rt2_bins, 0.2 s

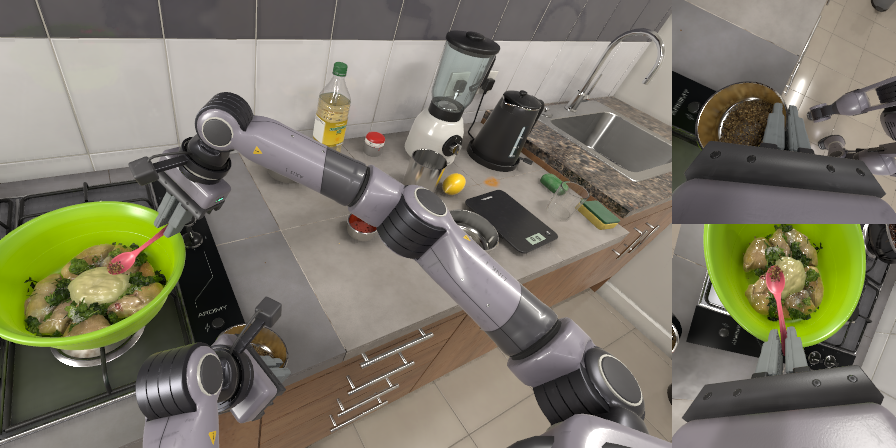R 668 -304 183, 40 18 -90, 90 -24 35, 11. L 429 -189 86, -28 -54 -80, -88 48 -2, 8. Camera 357 43 624, 11 -73 -68, -94 -30 17

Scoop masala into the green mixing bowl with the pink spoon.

0 133 130 132 103 117 137 255 128 128 128 128 128 128 255
